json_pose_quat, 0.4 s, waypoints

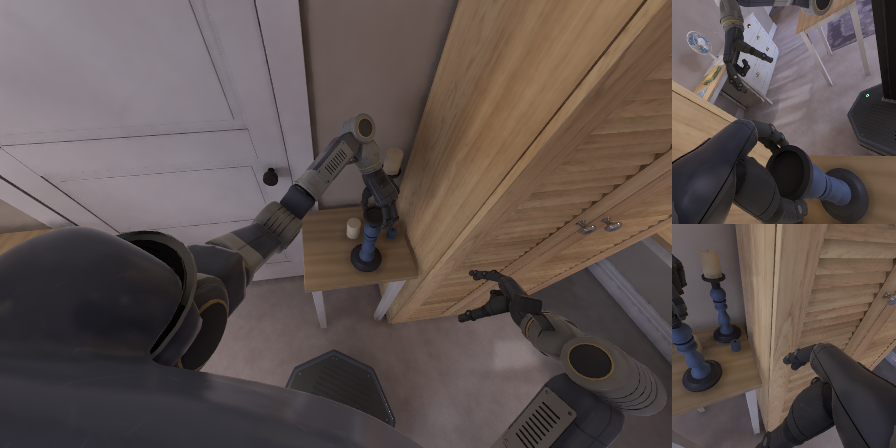R 381 -187 984, 9 49 -87, 98 -18 0, 96, tips 15 -12 123, 23 106 124, 6 106 125, -10 40 66, -22 39 60. L 523 83 986, 0 -1 -100, 45 89 0, 66, tips 16 -6 124, 24 -87 125, 7 -88 125, -10 -42 56, -22 -42 51. Base. Camera 100 30 1495, 55 23 -80, 39 -92 0
{"right": {"position": [0.381, -0.187, 0.984], "rotation": [0.165, -0.741, -0.620, -0.197], "gripper": 0.096, "thumb": [0.015, -0.012, 0.123], "index": [0.023, 0.106, 0.124], "middle": [0.006, 0.106, 0.125], "ring": [-0.010, 0.040, 0.066], "little": [-0.022, 0.039, 0.060]}, "left": {"position": [0.523, 0.083, 0.986], "rotation": [0.002, 0.233, 0.973, -0.002], "gripper": 0.066, "thumb": [0.016, -0.006, 0.124], "index": [0.024, -0.087, 0.125], "middle": [0.007, -0.088, 0.125], "ring": [-0.010, -0.042, 0.056], "little": [-0.022, -0.042, 0.051]}, "base": [0.000, 0.000, 0.000]}

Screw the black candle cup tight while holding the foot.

{"right": {"position": [0.382, -0.188, 0.984], "rotation": [0.166, -0.741, -0.620, -0.197], "ring": [-0.010, 0.040, 0.067], "little": [-0.021, 0.039, 0.060]}, "left": {"position": [0.523, 0.081, 0.986], "rotation": [-0.001, 0.212, 0.977, 0.001], "gripper": 0.071, "thumb": [0.016, -0.003, 0.124], "index": [0.025, -0.090, 0.125], "middle": [0.007, -0.091, 0.125], "ring": [-0.010, -0.041, 0.057]}, "base": [0.000, 0.001, -0.001]}
